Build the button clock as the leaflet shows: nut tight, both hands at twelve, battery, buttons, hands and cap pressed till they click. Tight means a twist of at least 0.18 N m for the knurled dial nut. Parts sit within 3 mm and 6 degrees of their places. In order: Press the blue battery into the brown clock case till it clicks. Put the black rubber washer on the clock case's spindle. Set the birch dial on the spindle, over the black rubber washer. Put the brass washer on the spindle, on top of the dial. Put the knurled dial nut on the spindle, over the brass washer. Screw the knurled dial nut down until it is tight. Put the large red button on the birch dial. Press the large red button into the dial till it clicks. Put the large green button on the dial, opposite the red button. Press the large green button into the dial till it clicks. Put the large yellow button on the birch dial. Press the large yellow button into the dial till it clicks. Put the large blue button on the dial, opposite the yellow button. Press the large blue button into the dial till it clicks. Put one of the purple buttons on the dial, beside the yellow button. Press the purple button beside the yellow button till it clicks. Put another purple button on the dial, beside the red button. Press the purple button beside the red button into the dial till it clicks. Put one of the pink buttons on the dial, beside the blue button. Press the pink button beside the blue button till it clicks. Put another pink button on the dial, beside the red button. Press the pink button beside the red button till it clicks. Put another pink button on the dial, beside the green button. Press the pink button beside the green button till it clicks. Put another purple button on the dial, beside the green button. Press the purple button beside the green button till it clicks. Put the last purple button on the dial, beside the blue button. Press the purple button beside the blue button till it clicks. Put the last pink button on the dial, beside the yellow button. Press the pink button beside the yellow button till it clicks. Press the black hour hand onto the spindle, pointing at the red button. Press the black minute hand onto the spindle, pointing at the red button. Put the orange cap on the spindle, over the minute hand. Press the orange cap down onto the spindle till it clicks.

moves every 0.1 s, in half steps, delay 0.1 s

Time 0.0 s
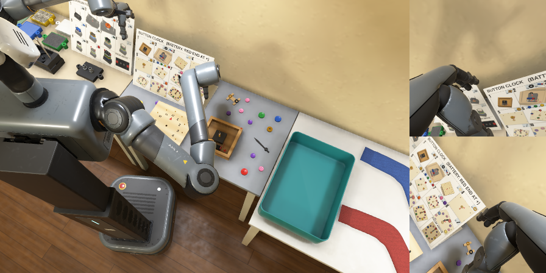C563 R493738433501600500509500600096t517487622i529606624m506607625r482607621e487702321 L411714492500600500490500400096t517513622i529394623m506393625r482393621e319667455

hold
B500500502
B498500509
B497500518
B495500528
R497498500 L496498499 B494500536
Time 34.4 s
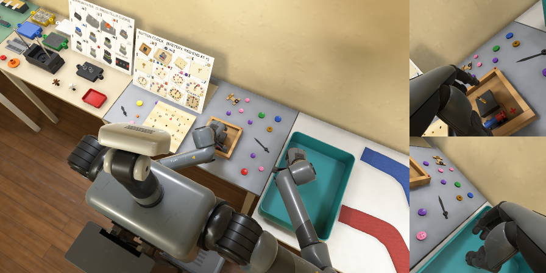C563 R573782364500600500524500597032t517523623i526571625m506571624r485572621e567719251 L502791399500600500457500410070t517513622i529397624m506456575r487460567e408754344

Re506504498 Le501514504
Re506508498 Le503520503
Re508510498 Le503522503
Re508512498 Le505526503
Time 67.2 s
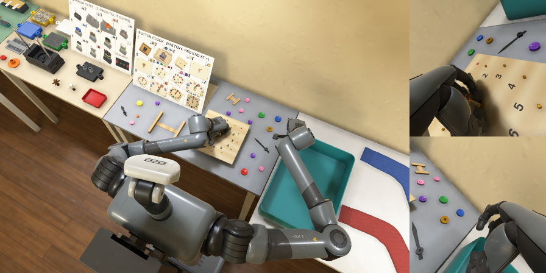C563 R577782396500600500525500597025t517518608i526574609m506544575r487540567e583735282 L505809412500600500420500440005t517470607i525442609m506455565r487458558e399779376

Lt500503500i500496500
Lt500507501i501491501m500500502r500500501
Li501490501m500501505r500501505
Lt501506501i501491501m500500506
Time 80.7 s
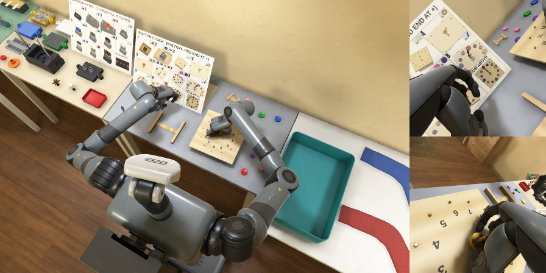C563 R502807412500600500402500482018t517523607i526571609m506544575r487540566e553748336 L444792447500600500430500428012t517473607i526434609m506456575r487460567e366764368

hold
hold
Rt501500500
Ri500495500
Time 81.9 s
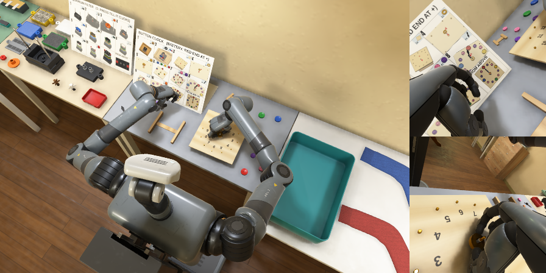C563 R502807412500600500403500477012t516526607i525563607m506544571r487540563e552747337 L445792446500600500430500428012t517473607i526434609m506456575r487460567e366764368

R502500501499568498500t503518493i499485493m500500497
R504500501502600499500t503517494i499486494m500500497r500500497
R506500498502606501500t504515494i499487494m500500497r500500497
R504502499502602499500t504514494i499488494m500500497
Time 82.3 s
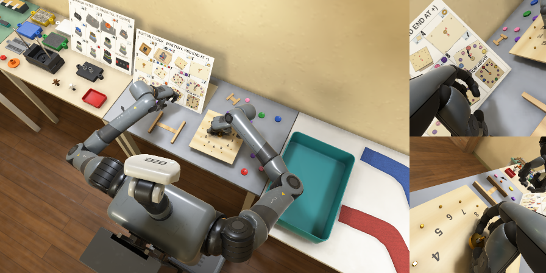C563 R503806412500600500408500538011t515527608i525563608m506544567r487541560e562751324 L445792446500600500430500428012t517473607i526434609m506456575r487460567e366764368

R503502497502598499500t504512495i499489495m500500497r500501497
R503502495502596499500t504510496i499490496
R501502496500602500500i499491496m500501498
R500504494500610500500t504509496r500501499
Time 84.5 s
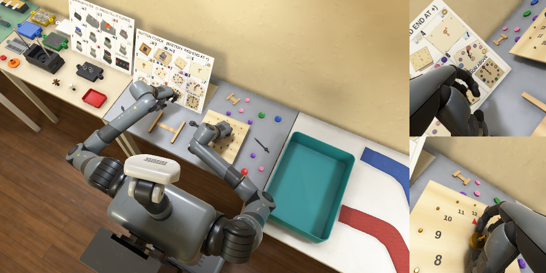C563 R505807410500600500574500568019t516522608i526569609m506545564r486543557e540775320 L445792446500600500430500428012t517473607i526434609m506456575r487460567e366764368

R499500504498418501500m500500506r500497507
R501500502498390501500m500500506r500498506e592462463
R501498502498384501500m500500505
R499498502499382502500m500499504r500500503
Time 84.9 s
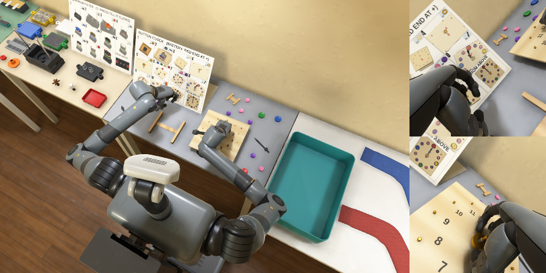C563 R504807411500600499532500595019t517522608i526570609m506544570r487540564e552771315 L444792446500600500430500428012t517473607i526434609m506456575r487460567e366764368

R497498505499382502500
R497496505501390504500
R499496504501398504500m500500501
R499496502501402502500
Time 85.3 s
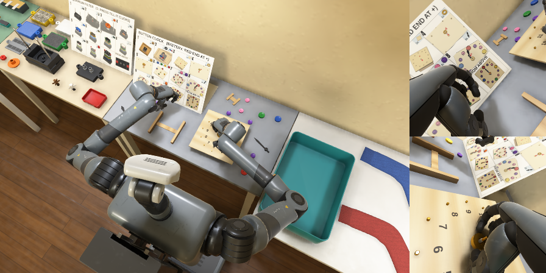C563 R503807412501600499448501586018t517522608i526570609m506543574r487540567e565757315 L445792446500600500430500428012t517473607i526434609m506456575r487460567e366764368

R499496502499402502500
R494496502499408502500
R494494502501440502500
hold
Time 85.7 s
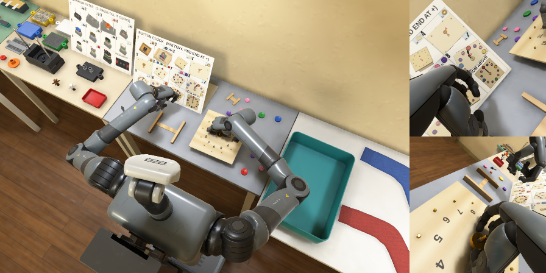C563 R502807412500600501403500524018t517522608i526570609m506544575r487540567e562747328 L445792446500600500430500428012t517473607i526434609m506456575r487460567e366764368

hold
R499500498498500501500
hold
hold
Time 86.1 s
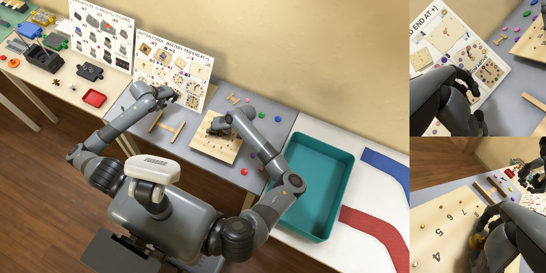C563 R502807412500600500402500520019t517522608i526570609m506544575r487540567e561747329 L445792446500600500430500428012t517473607i526434609m506456575r487460567e366764368

Ri500498501
Ri499495501
hold
Ri499495500
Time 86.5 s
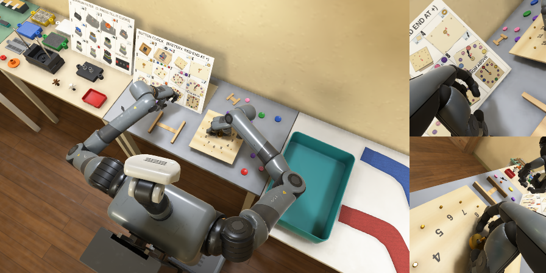C563 R502807412500600500402500520017t517522608i526567610m506544575r487540567e561747329 L445792446500600500430500428012t517473607i526434609m506456575r487460567e366764368

Rt501506499i500497498m500500499r500500499
Rt501513496i499491494m500500497r500500497
Rt502519493i499486491
R498498501m500500497r500500497
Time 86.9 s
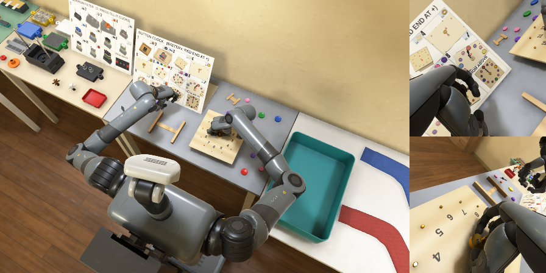C563 R502807412500600500402500520012t517525607i525563608m506544573r487540565e561747329 L445792446500600500430500428012t517473607i526434609m506456575r487460567e366764368

R498498501500508500500t503519493i499485492m500500497r500500497
R501498502500542500500t503518494i499485493m500500497r500500497
R501500502500578500500t504516494i499487493m500500497r500500497e527528445
R502500501502596499500t504514494i499488494m500500497r500500497e517550438
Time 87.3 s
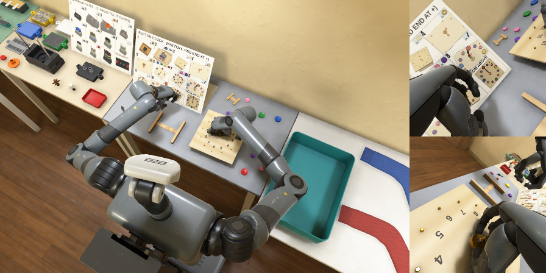C563 R503807412500600499409501541011t515527608i525563608m506544570r487540561e565750323 L445792446500600500430500428012t517473607i526434609m506456575r487460567e366764368

R502500499502600499500t505513495i499489495m500500497
R501502498502604499500t505511496i499490496m500500497r500501498
R501502498502610499500t504510496i499491496m500500497r500501498
R501502496502614499500t504509496i499492496
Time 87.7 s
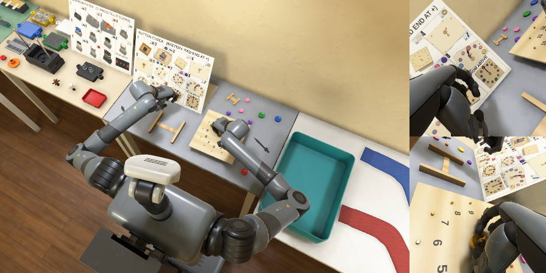C563 R504807412500600499454501589010t515527608i525563609m506544566r487540559e564759314 L445792446500600500430500428012t517473607i526434609m506456575r487460567e366764368

R501502496502616499500t504508497m500501498r500501499
R501502496501616498500t504507497i499492496r500501499
R501502496501618498500i499493497e405538541
R501502496499618498500r500501499e407518554
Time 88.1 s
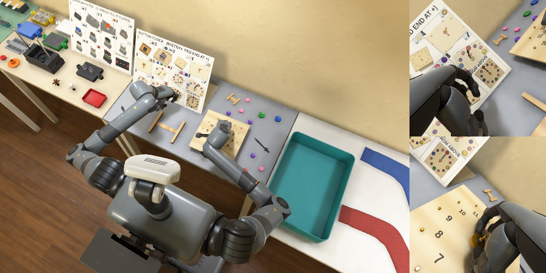C563 R504806411499600500548500588011t516527607i526564609m506545564r487542557e545775317 L444792446500600500430500428012t517473607i526434609m506456575r487460567e366764368

R498502494499618498500t503506498
R498502494499596496500i499492496e411502546
R499500496499550496500
R499500496499514498500
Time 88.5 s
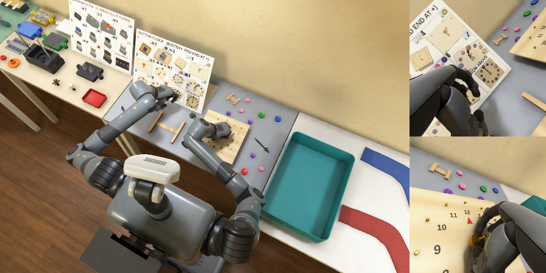C563 R504807410500600500595500531011t517527607i526564609m506545564r486543556e528776326 L444792447500600500430500428012t517473607i526434609m506456575r487460567e366764368

hold
hold
Rt501504499i500495498
Rt500501500i500499500
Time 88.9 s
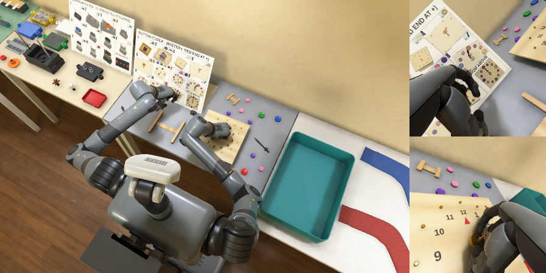C563 R504807410500600501596500529011t517527607i526564609m506545564r486543556e528776326 L445792446500600500430500428012t517473607i526434609m506456575r487460567e366764368

Rt500499500i500501500
Rt500498500i500501500
Rt500497500i500502499
Rt500497501i500502500
Rt500497500i500504500
R500500500m500500501r500500501
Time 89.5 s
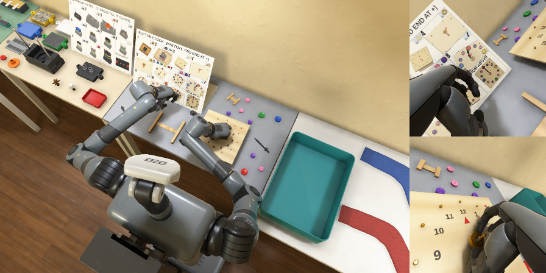C563 R504807410500600500596500529015t517524608i526567609m506545564r486543556e528776326 L445792446500600500430500428012t517473607i526434609m506456575r487460567e366764368

Rm500499505r500499505
Rm500498507
R502500501500478500500m500499508r500499505
R503500503498432501500m500500506r500499505
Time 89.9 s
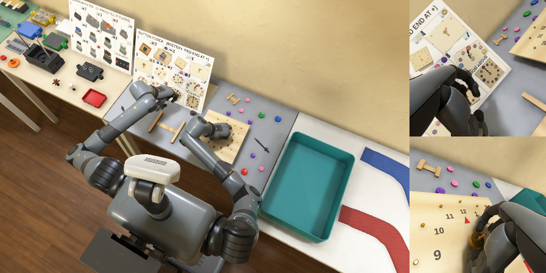C563 R504807410500600500595500531018t517522608i526570609m506543569r487542561e529776325 L445792446500600500430500428012t517473607i526434609m506456575r487460567e366764368

R503500503498396501500m500501504r500499505e600488457
R503500503498384501500r500499504
R501500504499382502500
R497500503499384502500m500500501e591454461
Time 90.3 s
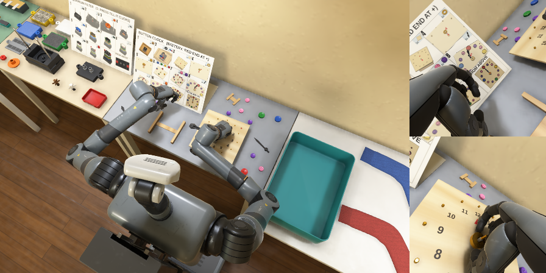C563 R505807411501600499548500588019t517522608i526570609m506544574r487540566e550772316 L445792446500600500430500428012t517473607i526434609m506456575r487460567e366764368

R497498503499384502500
R497498503499384502500
R499496504501388504500
R499496504501396504500
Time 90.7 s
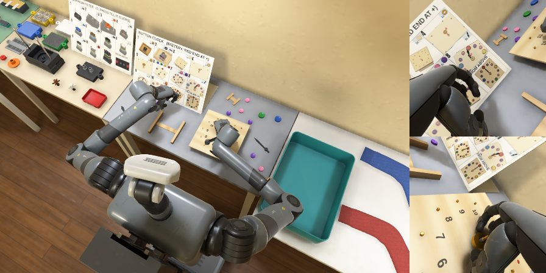C563 R503807411502600499463501593018t517522608i526570609m506544575r487540566e565758315 L445792446500600500430500428012t517473607i526434609m506456575r487460567e366764368

R499496504501408504500
R497496505501444502500
R497496503501480502500
hold
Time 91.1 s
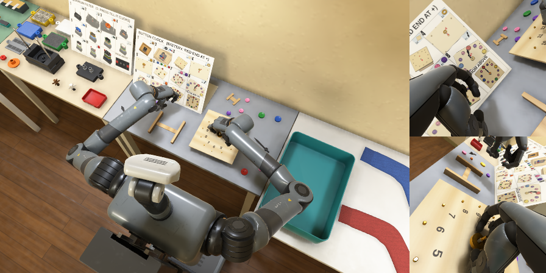C563 R503807412501600501420500560018t517522608i526570609m506544575r487540566e566749321 L445792446500600500430500428012t517473607i526434609m506456575r487460567e366764368

hold
Ri500497500
Ri499495500
hold
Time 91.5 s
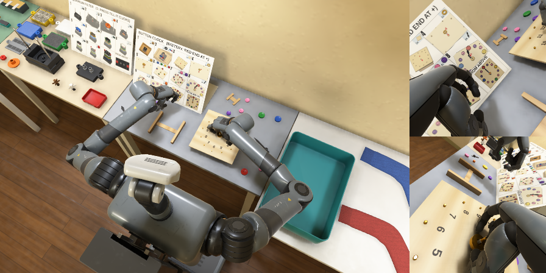C563 R503807412500600501420500560018t517522608i526569609m506544575r487540566e566749321 L445792446500600500430500428012t517473607i526434609m506456575r487460567e366764368

Ri499495500
Rt501505499i500497498m500500499r500500499
Rt501512496i499491495m500500497r500500497
Rt502519494i499487492
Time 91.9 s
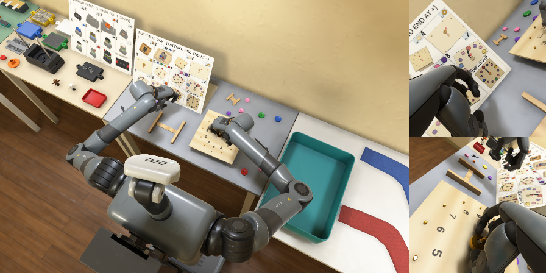C563 R503807412500600501420500560014t517524607i525563608m506544574r487540566e566749321 L445792446500600500430500428012t517473607i526434609m506456575r487460567e366764368

R500498500m500500497r500500497
R500498500500506500500t502518493i499486493m500500497r500500497
R502500499498540501500t502517493i499486493m500500497
R502502499498576501500t502516494i499487494m500500497r500500497e498540468
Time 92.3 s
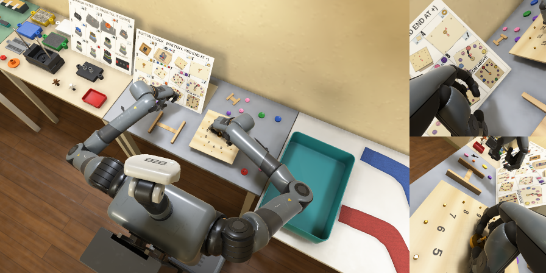C563 R503807412500600500421500561011t517526608i525563608m506544571r487540563e567749320 L445792446500600500430500428012t517473607i526434609m506456575r487460567e366764368

R503502497499598498500t502514494i499488494m500500497r500500497
R503504497501610498500t503512495i499489495m500500497
R503504497502616499500t503511496i499490495m500500497r500501498
R503504495502618499500t503510496m500500497r500501498
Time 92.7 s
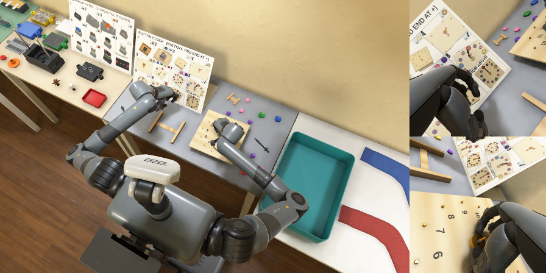C563 R504806412500600500477501597010t516527608i525563608m506544567r487540559e563761314 L445792446500600500430500428012t517473607i526434609m506456575r487460567e366764368

R501504496502618499500t502509497i499491496e417552530
R501504496501616498500t502508497i499492496m500501498r500501499
R500504494499618498500
R500504494500620500500t502507497r500501499e387518550
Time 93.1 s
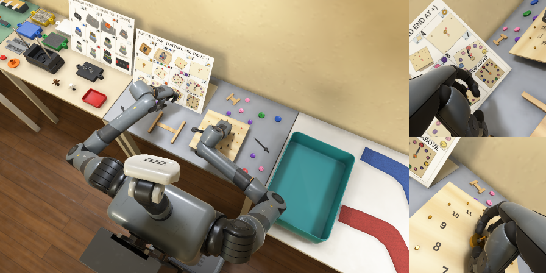C563 R504806411499600500569500573011t517527608i525564609m506545564r487542557e540774322 L444792446500600500430500428012t517473607i526434609m506456575r487460567e366764368

R498504494499588498500
R498502494499540496500
R501502496499510498500
hold
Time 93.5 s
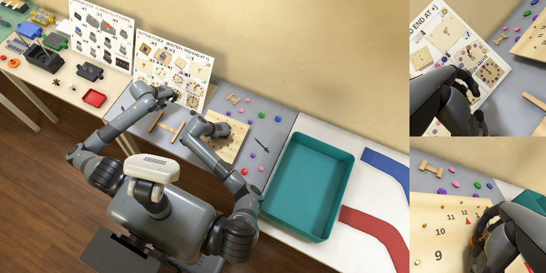C563 R504807410500600500595500530011t517528607i526564608m506545563r486542556e529775327 L444792447500600500430500428012t517473607i526434609m506456575r487460567e366764368

Ri499491496
Rt500503499i499496498
Rt499500500i500499500
Rt500499500i500501500
Rt500498500i500502500
Rt500497501i500502500
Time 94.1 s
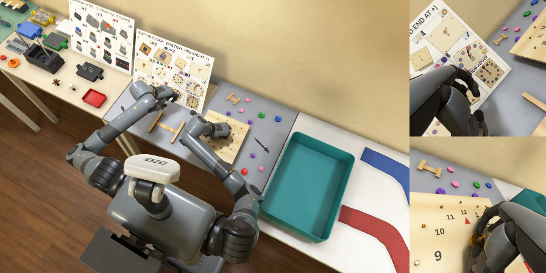C563 R504807410500600500596500530013t518526607i526566609m506545563r486542556e529775327 L445792446500600500430500428012t517473607i526434609m506456575r487460567e366764368

Rt500496501i501503500
Rt500496500i500503500
Rt500498499i500503500m500499504r500499504
Rm500500506r500498506
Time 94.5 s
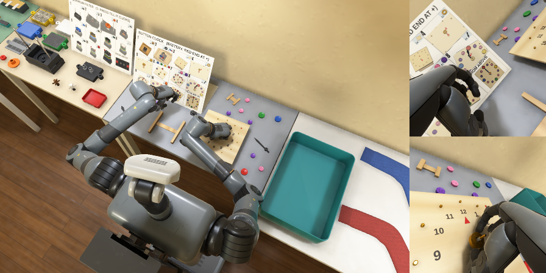C563 R504807410500600500596500530019t517522608i526569609m506545564r487542557e529775327 L445792446500600500430500428012t517473607i526434609m506456575r487460567e366764368

Rm500500506r500498508
R501500502500470500500m500500506
R501500504498422501500m500500505r500500504
R503502503498392501500m500499504e606484455
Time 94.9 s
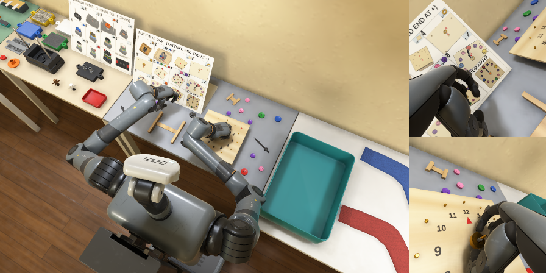C563 R504807411500600500584500554019t517522607i526570609m506544572r487540565e536775323 L444792447500600500430500428012t517473607i526434609m506456575r487460567e366764368

R502500501499384502500m500500503r500500502
R501500502499382502500
R497498505499384502500m500500501e588450464
R497498505499384502500
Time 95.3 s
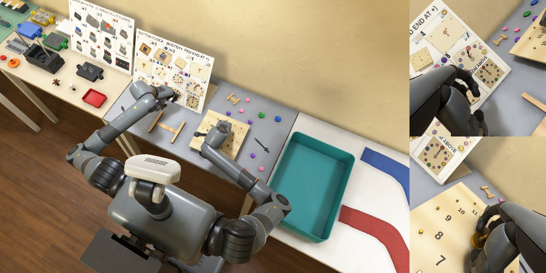C563 R504807411501600499513501599019t517522607i526570609m506544575r487540567e557767315 L445792446500600500430500428012t517473607i526434609m506456575r487460567e366764368

R499496504499382502500
R499496504501388504500
R499496504501398504500
R497496505501416504500
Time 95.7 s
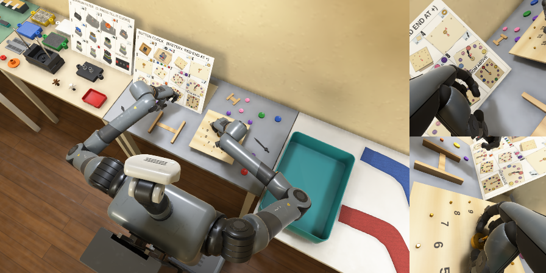C563 R503807412501600500435501576019t517522607i526570609m506544575r487540567e567752318 L445792446500600500430500428012t517473607i526434609m506456575r487460567e366764368

R497496503501452502500
R498496501499484502500
hold
hold
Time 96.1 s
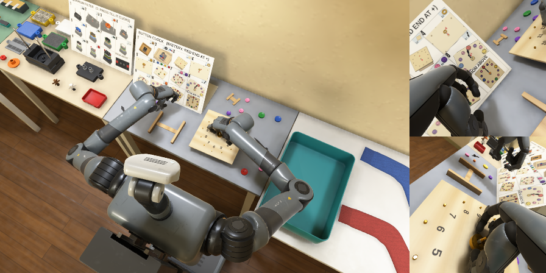C563 R503807412500600500420500560019t517522607i526570609m506544575r487540567e567748321 L445792446500600500430500428012t517473607i526434609m506456575r487460567e366764368

R500500500t500504500i500497500
Rt500505500i500495500
Rt500502500
Rt500499500i500495500
Rt500502499i500498499m500500499
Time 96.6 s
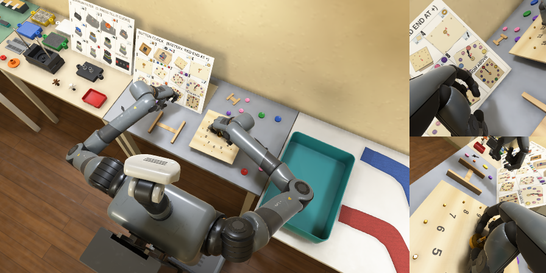C563 R503807412500600500420500560015t517524608i526565609m506544575r487540567e567748321 L445792446500600500430500428012t517473607i526434609m506456575r487460567e366764368

Rt501509497i500493496m500500497r500500497
Rt501515495i499489494
Rm500500497r500500497
R500500500500512500500t502515495i499488494m500500497r500500497
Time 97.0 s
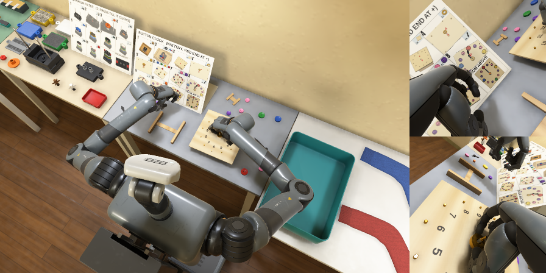C563 R503807412500600500420500560012t517526607i525564608m506544572r487540564e567748321 L445792446500600500430500428012t517473607i526434609m506456575r487460567e366764368

R500500500500546500500t502515494m500500497r500500497
R502502499500578500500t503516494i499485493m500500497r500500497
R501504498500598500500t503515494i499486493m500500497r500500497
R501504498501608498500t502514495i499487494m500500497
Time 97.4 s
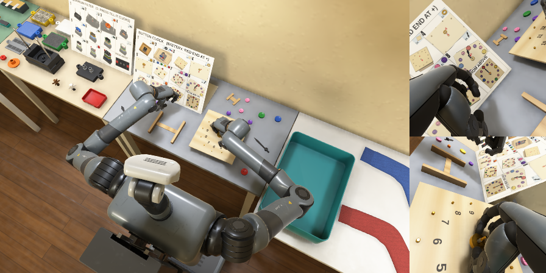C563 R504807412500600499459501591011t517526608i526564608m506544568r487540560e566755316 L445792446500600500430500428012t517473607i526434609m506456575r487460567e366764368

R501504496501614498500t502513495i499488494m500500497r500501497
R501504496502618499500t502512496i499489495m500500497
R501504496502618499500t503511496m500500497
R501504496502620499500t503510496i499490495m500501498r500501499e404544544
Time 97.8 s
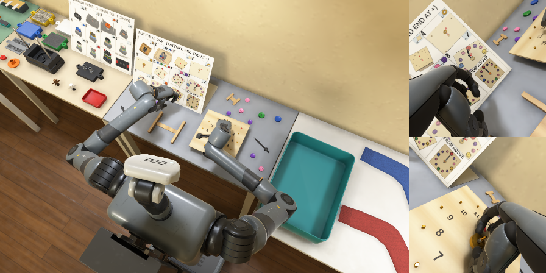C563 R504806411499600500543500590011t516527608i526564609m506544565r487541557e551770317 L444792446500600500430500428012t517473607i526434609m506456575r487460567e366764368

R500504494501620498500
R498504494499618498500t502509497r500501499
R498504494499582498500i499491496
R499504496499536498500
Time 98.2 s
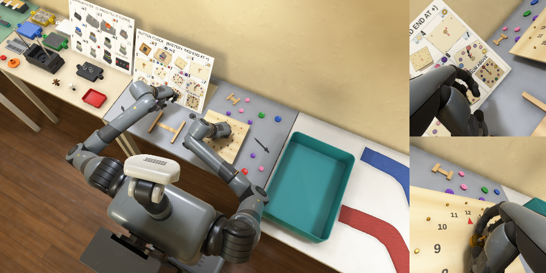C563 R504807410499600500593501537011t517527608i526564609m506545563r487542557e534774325 L444792446500600500430500428012t517473607i526434609m506456575r487460567e366764368

hold
hold
Rt501508497
Rt501503499i500496498
Rt500499500i500501500
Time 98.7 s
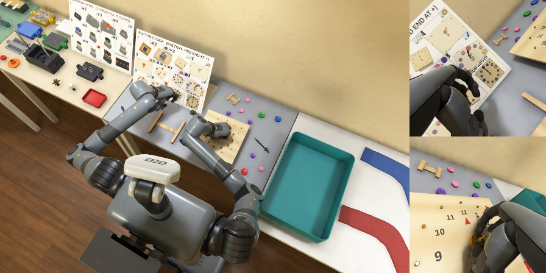C563 R504807410500600500595500530012t518527607i526565609m506545563r486542556e529775327 L445792446500600500430500428012t517473607i526434609m506456575r487460567e366764368

hold
Rt500498500i500502500
Rt500497500i500502500
Rt500496500i500504500
hold
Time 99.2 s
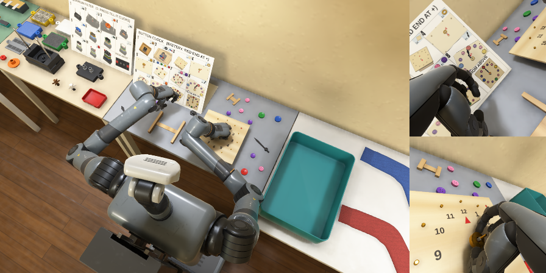C563 R504807410500600500596500530016t517524607i526567609m506545563r486542556e529775327 L445792446500600500430500428012t517473607i526434609m506456575r487460567e366764368

Rt500499500m500499504r500499504
R502500501500466500500m500500506r500498506e540494487
R503500503500418500500m500500506r500498508
R503500503498390501500m500500506
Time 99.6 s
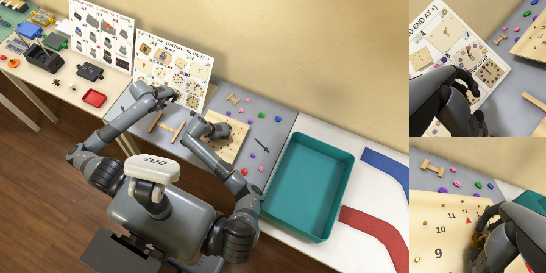C563 R504807410500600500592500539018t517522607i526570609m506544567r487541560e532774326 L444792446500600500430500428012t517473607i526434609m506456575r487460567e366764368

R502500501498382501500m500500505r500500504e608470453
R499498504499382502500m500499504
R497498505499382502500r500500502
R497498503499382502500
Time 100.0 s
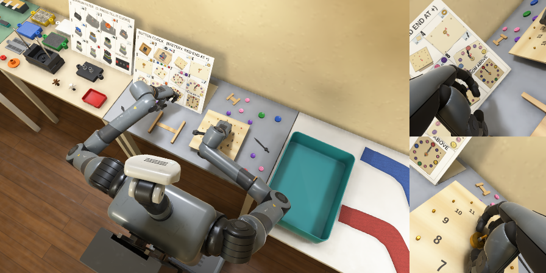C563 R504807411501600499522501598018t517523607i526570609m506544574r487540566e558766315 L445792446500600500430500428012t517473607i526434609m506456575r487460567e366764368

R499498502499382502500m500500501
R499496502501390504500
R499496504501402504500
R497496505501418502500
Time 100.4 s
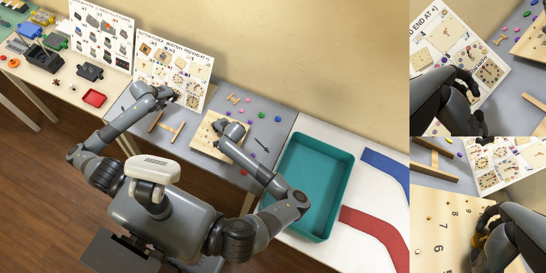C563 R503807412501600500441501581018t517523607i526570609m506544575r487540567e567750318 L445792446500600500430500428012t517473607i526434609m506456575r487460567e366764368

R497496503501454502500
hold
R500498500499498502500
hold
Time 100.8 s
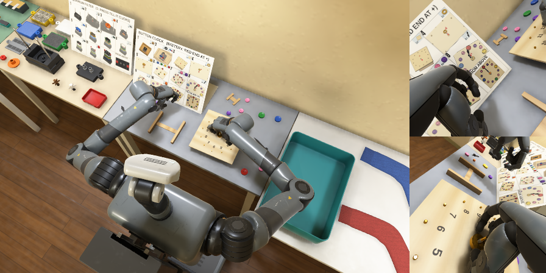C563 R503807412500600500420500560018t517522608i526570609m506544575r487540567e567747321 L445792446500600500430500428012t517473607i526434609m506456575r487460567e366764368

hold
Ri500496500
Ri500495500
hold
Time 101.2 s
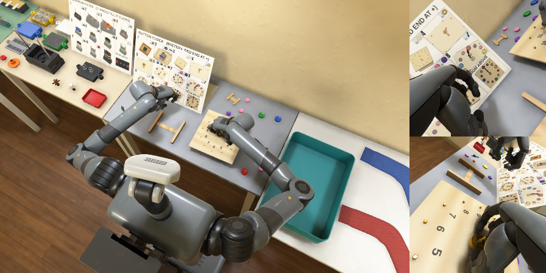C563 R503807412500600500420500560017t517522608i526568609m506544575r487540567e567747322 L445792446500600500430500428012t517473607i526434609m506456575r487460567e366764368

Rt500501500i500499500
Rt501507499i500496498m500500498r500500499
Rt501514496i499490495m500500497r500500497
Rt502521492i499484491
